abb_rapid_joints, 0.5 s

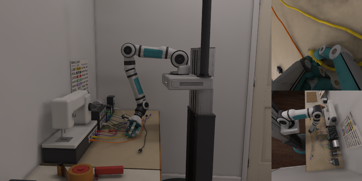R joints 8 74 126 -51 -58 -165, 412 118 15, 41 61 -68, -79 -13 -59, 24, tips 0 24 114, 8 -6 143, -16 -18 82, -8 8 144, -16 -5 147. Torso joints 814. Base. Camera 384 1657 561, -1 -99 -15, -100 1 0
MoveAbsJ [8.1,74.0,125.7,-51.2,-57.8,-165.1], vmax, fine, tool0;
g_MoveTo 23.8;
Set_thumb [0.0,23.9,114.4];
Set_index [8.5,-6.2,143.1];
Set_middle [-15.7,-18.5,81.7];
Set_ring [-8.2,8.0,143.6];
Set_little [-15.7,-5.0,146.8];
Set_torso [813.8];
Set_base [0.0,0.0,0.0];

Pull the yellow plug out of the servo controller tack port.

MoveAbsJ [8.1,74.6,125.3,-51.1,-57.9,-165.4], vmax, fine, tool0;
g_MoveTo 29.0;
Set_thumb [0.0,28.3,106.7];
Set_index [16.4,-9.4,143.0];
Set_middle [-11.9,-16.7,93.1];
Set_ring [-13.2,14.9,143.5];
Set_little [-23.7,-8.0,146.8];
Set_base [0.1,0.0,0.0];
